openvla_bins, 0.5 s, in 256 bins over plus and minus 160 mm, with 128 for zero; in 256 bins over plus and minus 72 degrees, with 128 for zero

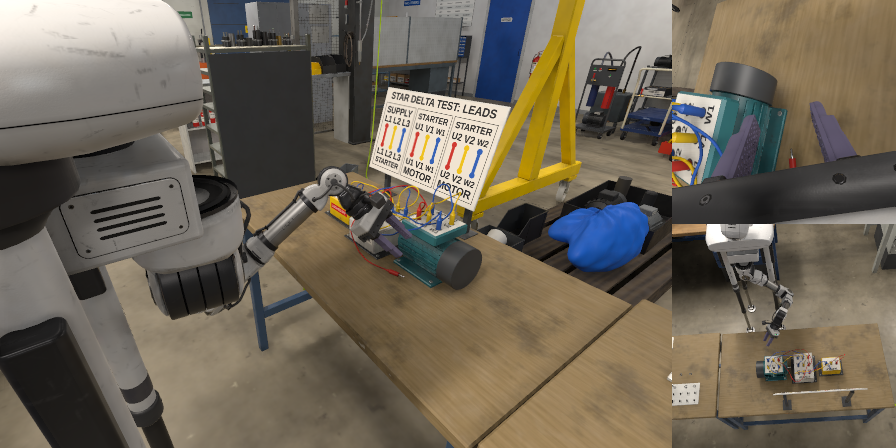R 156 46 868, 74 65 19, -48 70 -52, 50. Base. Camera 610, -1 -88 -47

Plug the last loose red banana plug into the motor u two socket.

127 123 190 94 106 110 117 128 128 128
